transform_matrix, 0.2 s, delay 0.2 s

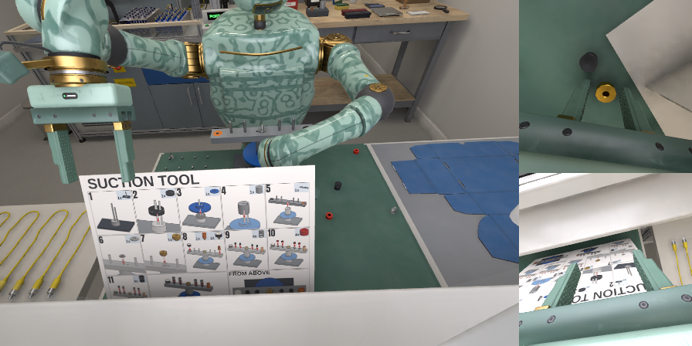R 723 -246 335, 50 -2 -87, -1 -100 2, 75. L 583 27 29, 0 -1 -100, 69 -72 1, 43. Base. Camera 986 -5 577, -72 -2 -70, 2 100 -5
right matrix: 0.868 -0.006 0.497 0.723 0.004 -1.000 -0.018 -0.246 0.497 0.018 -0.868 0.335; gripper: 0.075
left matrix: 0.723 0.691 0.004 0.583 0.691 -0.722 -0.005 0.027 -0.001 0.007 -1.000 0.029; gripper: 0.043
base: 0.000 0.000 0.000

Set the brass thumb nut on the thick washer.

right matrix: 0.868 -0.006 0.497 0.722 0.004 -1.000 -0.019 -0.246 0.497 0.018 -0.868 0.335
left matrix: 0.723 0.690 0.003 0.584 0.690 -0.723 -0.005 0.026 -0.001 0.005 -1.000 0.029; gripper: 0.016
